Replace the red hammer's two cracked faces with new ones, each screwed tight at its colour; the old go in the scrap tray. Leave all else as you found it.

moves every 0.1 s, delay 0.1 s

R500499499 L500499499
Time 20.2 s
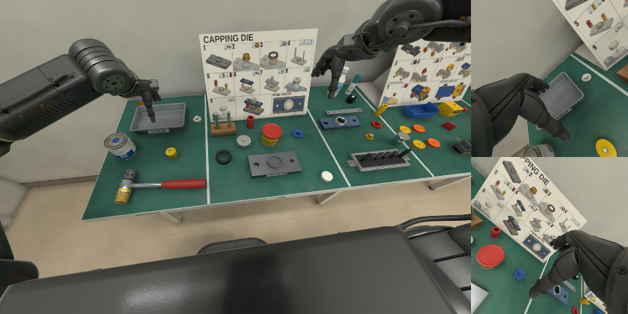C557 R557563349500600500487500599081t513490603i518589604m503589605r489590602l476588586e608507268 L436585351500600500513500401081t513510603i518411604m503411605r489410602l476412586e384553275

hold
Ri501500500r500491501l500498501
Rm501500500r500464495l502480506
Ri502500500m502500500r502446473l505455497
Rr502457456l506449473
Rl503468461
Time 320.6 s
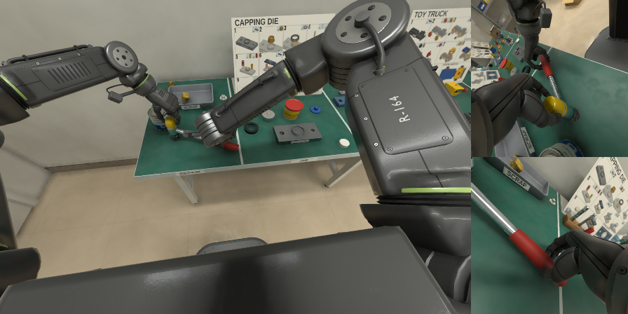C557 R485611339500600500522500597022t512521604i519556605m505555605r491536547l482535542e544525316 L442594348484598507402483511020t513484604i513439605m506463553r492465547l482465543e393537286

Li500495500m500501505r500501503
Li500496500m500500505l500501503
Lm500500505r500501506l501503504
L501500499500499500500m500500505l501502505
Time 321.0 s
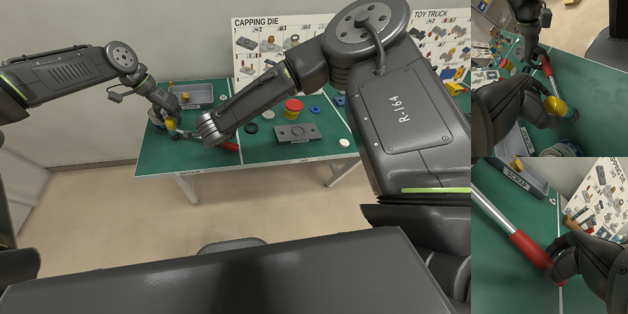C557 R485611339500600501522500597022t512521604i519556605m505555605r491536547l482535542e544525316 L442594348484598507402483511027t513488604i513434605m506463557r492466550l482466545e393537286

L500500499501493500500
L500500499502485499500m500500503r500500502l500500502
L500499499504475498500l500500501
L500499500506466498500l500500501
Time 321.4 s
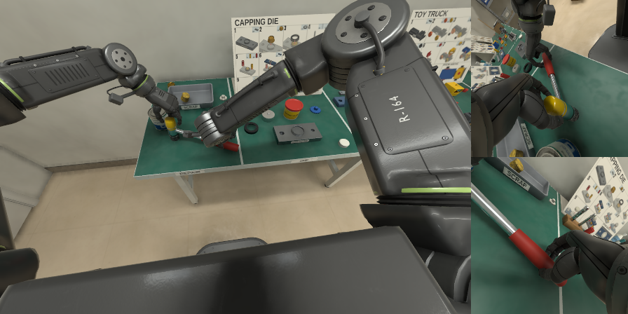C557 R485611339500600500522500597022t512521604i519556605m505555605r491536547l482535542e544525316 L441594348484598507401483502028t513488604i513433605m506463562r492467555l482468549e392536285

L500499500508456497500e484485479
L500499499509448497500
L501499499510443496500
L502499498510441495500e496479487
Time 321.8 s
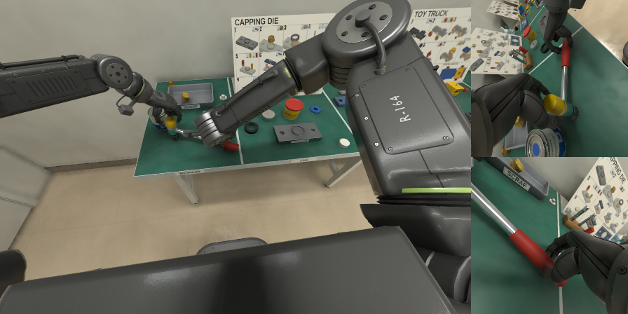C557 R485610339500600501522500597022t512521604i519556605m505555605r491536547l482535542e544525316 L441594349482598506412486455028t513489604i513433605m506463562r492467555l482468550e387532279

L503499498511440494500
L503499499511441494500
L503498500512446495500
L502497501511453496500
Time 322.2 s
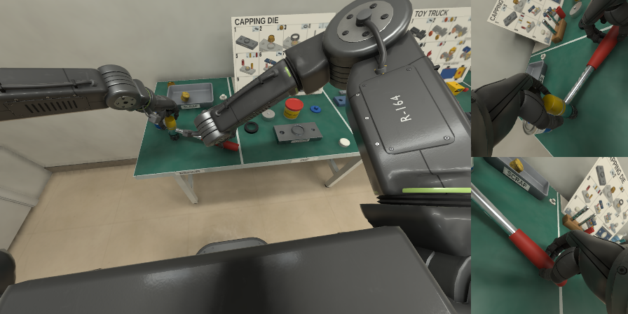C557 R485610339500600501522500597022t512521604i519556605m505555605r491536547l482535542e544525316 L441594348483598505456497410028t513489604i513433605m506463562r492467555l482468550e386526276

L502497501508468497500
L501498501
L501499501502492500500
Lt500497500i500503500
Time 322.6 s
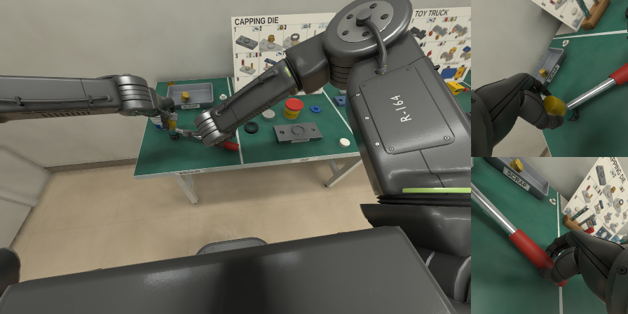C557 R485610339500600501522500597022t512521604i519556605m505555605r491536547l482535542e544525316 L441593349484598507489505401028t513489604i513433605m506463562r492467555l482468550e388527278

Lt500495500i500505500
Li500505500
L500499499t500496500i500505500
Lt500496500i500505500
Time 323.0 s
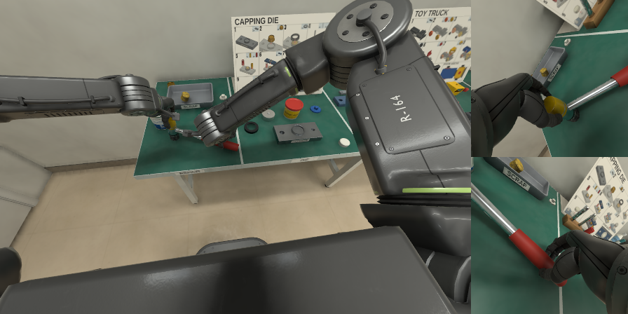C557 R485610339500600501522500597022t512521604i519556605m505555605r491536547l482535542e544525316 L441593349483598507490506401021t513484604i513438605m506463562r492467555l482468550e389527279

Lt499496500i500505500
L501500499500502500500t499500500i500502500
L501500499498511501500t500495499i501507498m500500499
L501500499496522501500t500489498i501511497m500500497r500500498l500500498
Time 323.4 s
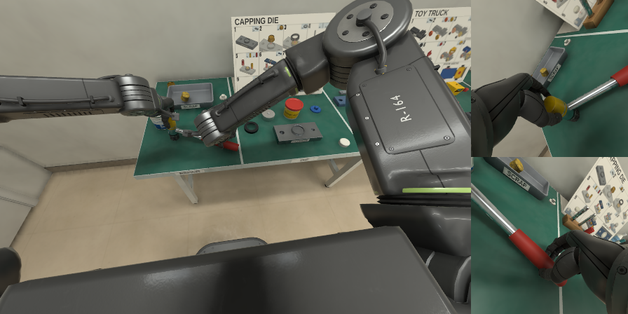C557 R485610339500600501522500597022t512521604i519555605m505555605r491536547l482535542e544525316 L441593349483598507489505401019t513483605i513440606m506463562r492467555l482468550e388527279

L500500500494535502500t501486497i502513496l501500498
L500499500492545503500m500500497r500500497e493496491
R501503499 L501499500492551503500t500486497i502513497m500500497l501500498
L501499500492553503500r500500498
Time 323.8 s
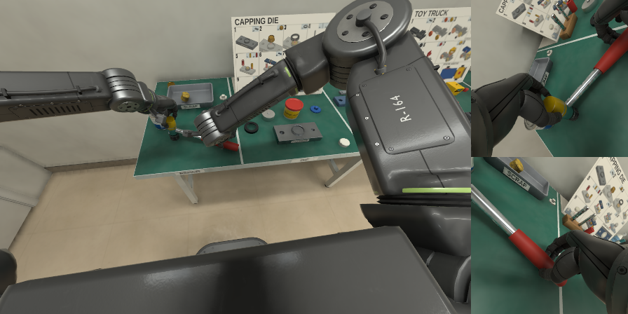C557 R485610339500600501522499597022t512521604i519555605m505555605r491536547l482535542e544525316 L441593349483598506454497411017t514482604i513442605m506463559r492467553l483468548e386527276

L501499501492554502500m500500497r500500498l500500498
L500499501492555502500
L501499500491556502500i501515496m500500498r500500498l500500498
L501499499491555502500t499488497i501515496m500500498r500500498
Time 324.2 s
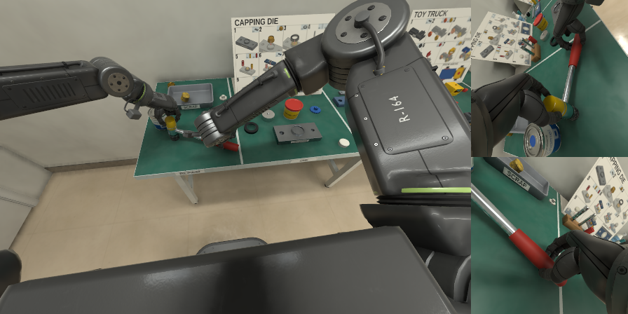C557 R485610339500600501522499597022t512521604i519556605m505555605r491536547l482535542e543525317 L441594349482598506413487452017t514481604i513441605m506463555r492467551l483467546e386530277

L501499499492550502500e520516525
R501502499 L501499499493543501500
L501499499495529501500t498488497m500499499r500499499l500499499
hold
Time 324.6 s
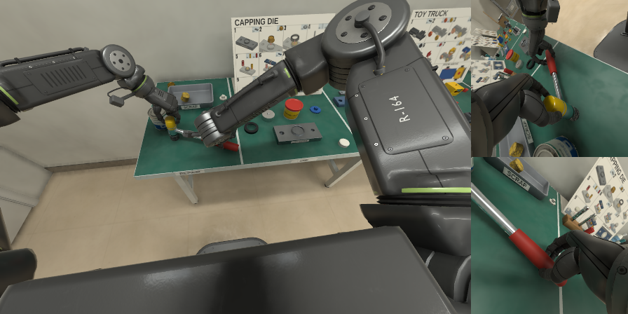C557 R485610339500600500522500597022t512521604i519556605m505555605r491536547l482535542e544525316 L441594348484598507401483503016t515481604i512441605m506463554r492467549l483467544e390536284

hold
hold
Li503515496r499499499l500499500
hold
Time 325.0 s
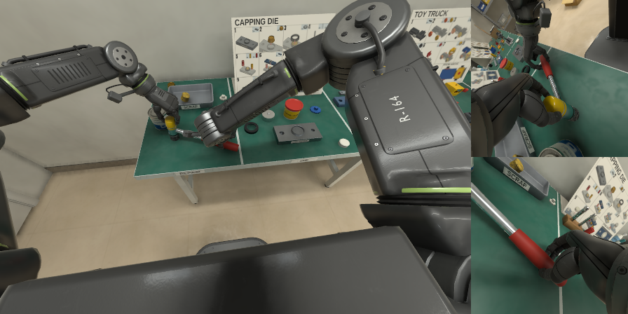C557 R485610339500600500522500597022t512521604i519556605m505555605r491536547l482535542e544525316 L441594348484598507402483512017t514481604i512441605m506462553r492466548l482466544e393537286

Lt498491498i502511497
Lt500497499i500504499r501500500
Lt501500500i499499500r501501501l500501500
Lt500501500i499499500
Lt500502500i500498500
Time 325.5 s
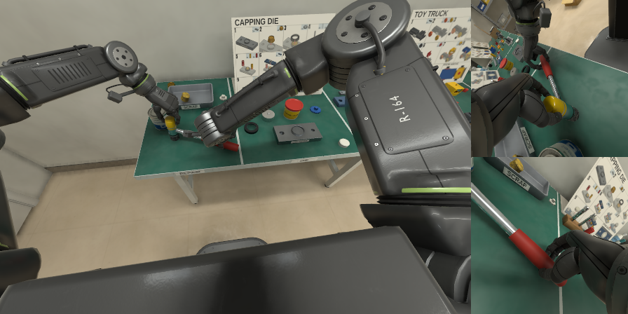C557 R485610339500600500522500597022t512521604i519556605m505555605r491536547l482535542e544525316 L441594348484598507402483512020t514483604i512439605m506462553r492466548l482466543e393537286

Lt500502500i500498500
Lt500505500i500494500m500500501r500500501l500500501
Lt499504500i500495500m500501504r499500503l501501502
Lm500502506r500501503l500501504
Lm500501506r499499504
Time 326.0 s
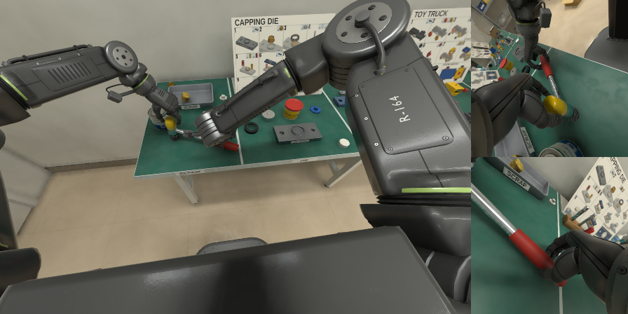C557 R485610339500600500522500597022t512521604i519556605m505555605r491536547l482535542e544525316 L441594348484598507402483512026t514487604i512434605m506462554r492466550l482467544e393537286

L501500499500499500500m500500505r500499503l500500502
L501500499501493499500i501500500r500499503l500500501
L501500499503485499500l501500501
L501500500504475498500l500500501
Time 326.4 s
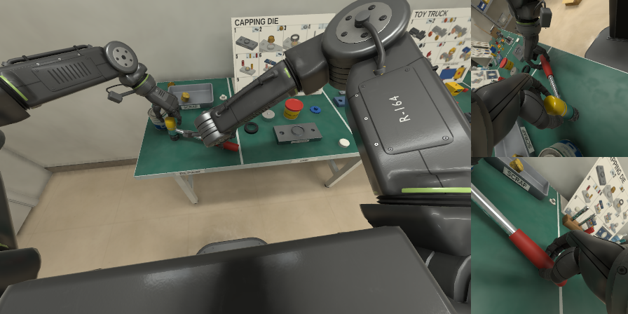C557 R485610339500600500522500597022t512521604i519556605m505555605r491536547l482535542e544525316 L441594348484598507402483510027t513488604i512433605m506463561r492466554l482468548e392537286

L501499500506466498500m500500501l500500501e486490483
L501499500507456497500l500500501
L501499499509448497500l500500501
L501499499510443496500r500501501
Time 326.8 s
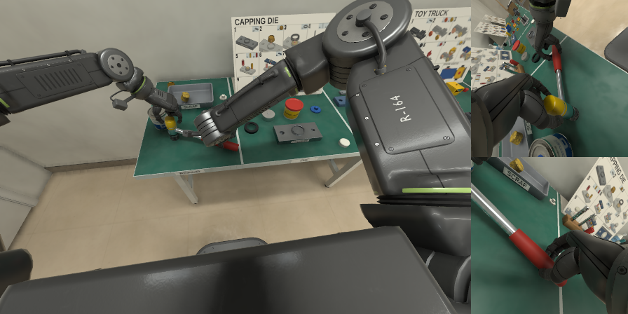C557 R485610339500600501522500597022t512521604i519556605m505555605r491536547l482535542e544525316 L441594349483598506404485477027t513488604i513433605m506463562r492466555l482468549e388534281

L502499498511441495500e495477487
L502499498511440494500
L503498498511440494500
L503498500511445495500
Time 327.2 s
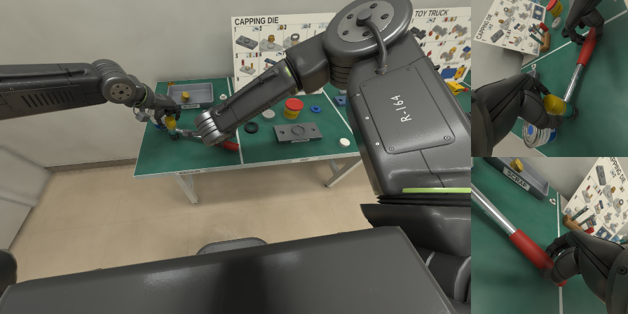C557 R485610339500600500522500597021t512521604i519555605m505555605r491536547l482535542e544525316 L441594349482598505436492423027t513488604i513433605m506463562r492467556l482468550e386527276

R502503499 L502497501511453496500
L502497501508468498500
L501498501505482499500
hold
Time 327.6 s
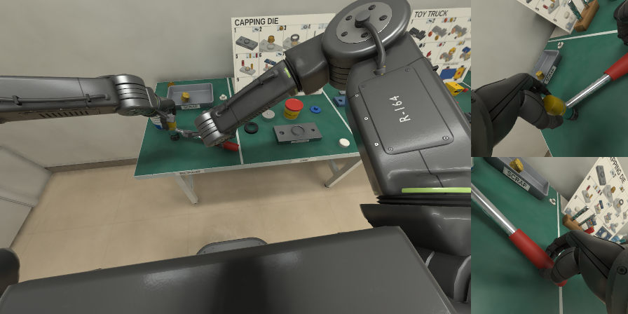C557 R485610339500600501522500597022t512521604i519556605m505555605r491536547l482535542e544525316 L441594349484598506484504401027t513488604i513433605m506463562r492467556l482468550e388527278

R501502499 Lt500497500i500503500
Lt500495500i500505500
L501500499
Lt500496500i500505500
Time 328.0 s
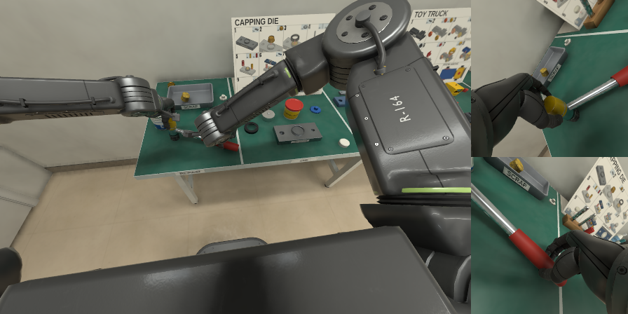C557 R486610339500600500522500597022t512521604i519555605m505555605r491536547l482535542e544525316 L441593349484598507491506401024t513486604i513436605m506463562r492467556l482468550e388527279

Lt500496500i500505500
hold
Lt500498500
R501503499 Lt500493498i501507498m500500498r500499498l500499499
Lt501488497i502512497m500500497r500500497l501500498
Lt501487497i502512497l501499498
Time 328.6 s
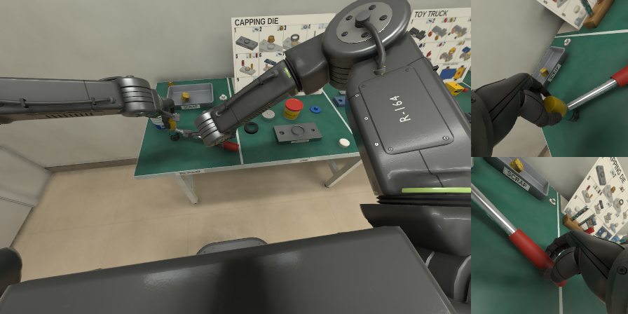C557 R485610339500600501522500597022t512521604i519555605m505555605r491536547l482535542e544525316 L441594349483598507491506401018t513482604i513440605m506463561r492466555l482467549e388527279

R501502499 L501499500499502500500i501513497m500500497r500500498l501500498
L501499499498511501500m500500497r500500498l500500498
L501500499496522502500r500500498l500500498
L500500499494535502500m500500497r500500498l500500498
L500500500492545503500e493496490
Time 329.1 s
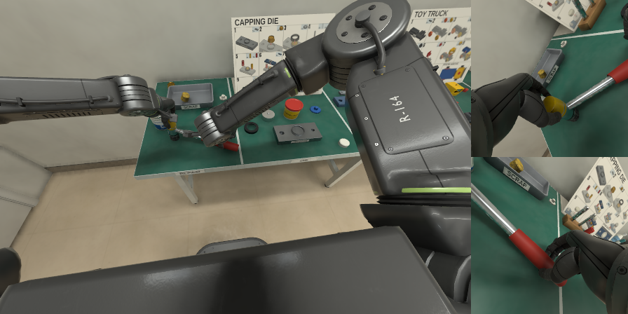C557 R485610339500600500522500597022t512521604i519555605m505555605r491536547l482535542e544525316 L441594349483598507481503402017t513481604i512441605m506463557r492466552l482467546e388527278

L500499500492551503500m500500498r500500498l500499498
L501499501492553503500m500500498r500500498
R501503499 L501499501492554502500
L501499501491554502500
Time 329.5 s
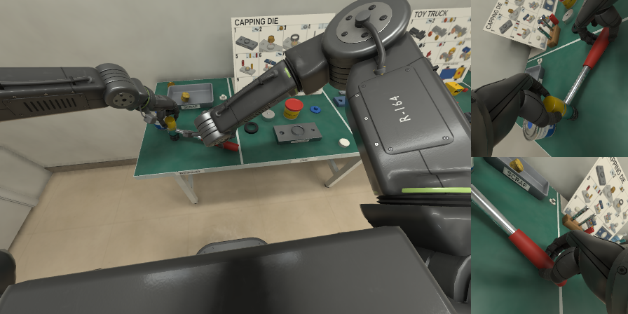C557 R485610339500600501522499597021t512521604i519555605m505555605r491536547l482535542e544525317 L441594349482598506436493424017t514481604i512441605m506463555r492466549l482466544e386527276

L501499500491555502500t498488497m500499499r499499499l500499499
R501502499 L501499499491555502500
L501499499492550502500e520517525
L501499499493543501500
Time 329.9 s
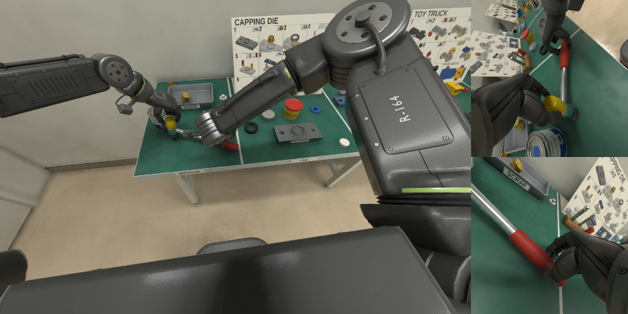C557 R485610339500600501522500597021t512521604i519556605m505555605r491536547l482535542e544525316 L441594349482598507405485472017t515481604i512440605m506462553r491466548l482465543e387534280

L501499499495529501500t498489498r500499499
hold
hold
hold
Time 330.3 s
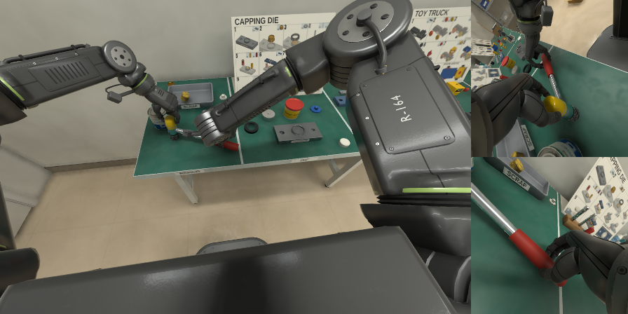C557 R485610339500600500522500597021t512521604i519556605m505555605r491536547l482535542e544525316 L441593348484598507402483510017t513481604i512440605m506462553r491465547l482465543e392536285

hold
hold
Lt499491498i502510498r500499500
Lt500497499i501503499
Lt500501500i500499500r500501500
